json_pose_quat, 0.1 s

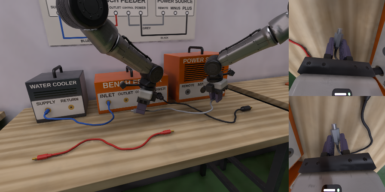R 139 -186 67, 9 -27 -96, -95 -31 0, 19. L 145 195 61, 10 27 -96, 94 -34 0, 19. Base. Camera -475 338 351, 91 -24 -34, -26 -96 -4
{"right": {"position": [0.139, -0.186, 0.067], "rotation": [0.085, 0.800, -0.582, 0.117], "gripper": 0.019}, "left": {"position": [0.145, 0.195, 0.061], "rotation": [0.085, -0.809, -0.570, -0.119], "gripper": 0.019}, "base": [0.000, 0.000, 0.000]}

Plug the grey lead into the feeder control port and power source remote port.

{"right": {"position": [0.146, -0.180, 0.081], "rotation": [0.074, 0.848, -0.510, 0.125], "gripper": 0.000}, "left": {"position": [0.149, 0.191, 0.074], "rotation": [0.074, -0.856, -0.496, -0.126], "gripper": 0.000}}
